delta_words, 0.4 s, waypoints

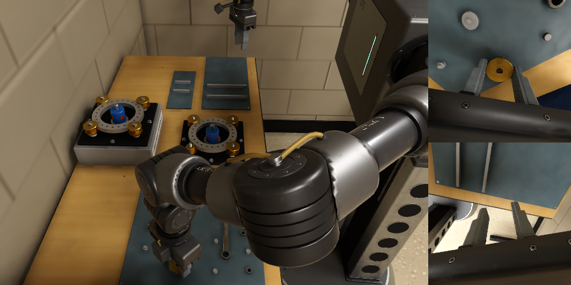R 97 567 1131, 0 100 0, -41 0 91, 36. L -77 694 360, 0 100 0, 68 0 -73, 39. Base. Camera 727, 0 68 73, 100 0 0

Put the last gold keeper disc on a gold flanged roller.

R right 0 L right 1 up 41 away 6 tipaway 0 close 10
